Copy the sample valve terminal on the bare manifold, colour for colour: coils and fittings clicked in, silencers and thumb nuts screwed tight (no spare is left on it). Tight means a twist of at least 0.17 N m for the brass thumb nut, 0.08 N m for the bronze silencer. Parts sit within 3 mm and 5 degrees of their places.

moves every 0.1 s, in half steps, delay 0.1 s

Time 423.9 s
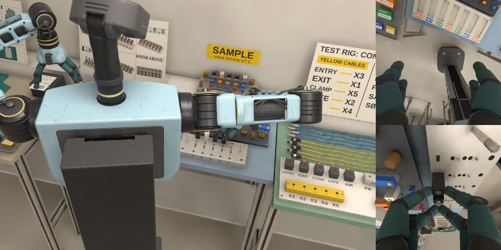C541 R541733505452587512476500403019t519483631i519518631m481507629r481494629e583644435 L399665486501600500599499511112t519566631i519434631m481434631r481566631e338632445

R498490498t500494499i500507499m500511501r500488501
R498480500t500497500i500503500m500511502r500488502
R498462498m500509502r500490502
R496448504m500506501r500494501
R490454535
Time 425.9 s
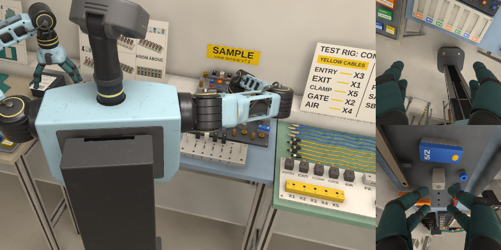C541 R534735537452587512476500403031t519476631i519524631m481524631r481477631e573659460 L399665486501600500599499511112t519566631i519434631m481434631r481566631e338633445

R502514498
R500514498
R500510496
R500506496
hold
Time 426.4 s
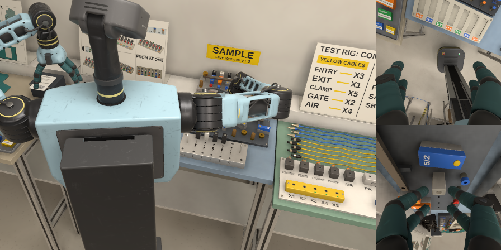C541 R534737537452587512476500403031t519476631i519524631m481524631r481477631e572660460 L399665486501600500599499511112t519566631i519434631m481434631r481566631e338633445

hold
R498500498t500505500i500495500m500495500r500505500
Rm500490500
Rt500505500i500495500m500496500r500505500
Rt500505500i500495500m500496500r500505500
Rt500505500i500495500m500497500r500505500
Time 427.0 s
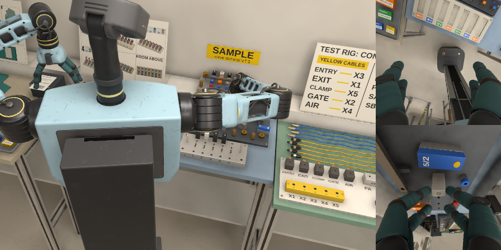C541 R534738537452587512476500403022t519481631i519519631m481517631r481481631e572660460 L399665486501600500599499511112t519566631i519434631m481434631r481566631e338633445

Rt500505498i500492497m500492497r500507497
Rt500514493i500477489m500479490r500520490
Rt500521488i500466480m500470482r500530482
Rt500519490i500470483m500478487r500522487
Rt500520492i500469484m500482490r500518490
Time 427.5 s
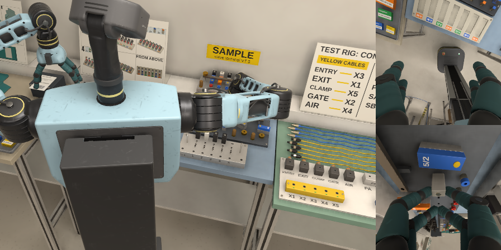C541 R534738537452587512476500403016t519484630i519516631m481505626r481494626e572660460 L399665486501600500599499511112t519566631i519434631m481434631r481566631e338633445

Rt500520491i500467481m500480488r500520488
R500498498t500521490i500466480m500479487r500521487
Ri500467482m500480488r500520488
Rt500520491i500468483m500481489r500519489
R500496498
R500490498t500519492i500469484m500482490r500518490
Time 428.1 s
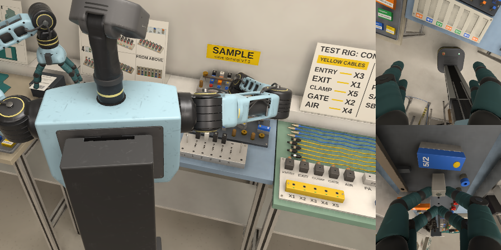C541 R534738537452587512476500403016t519485630i519516631m481504627r481494627e572660460 L399665486501600500599499511112t519566631i519434631m481434631r481566631e338633445

R498480498i500470484m500483490
R500462496t500518492r500517490
R502444494t500517493i500471485m500484491r500516491
R509426477i500472486m500485491
R519418457
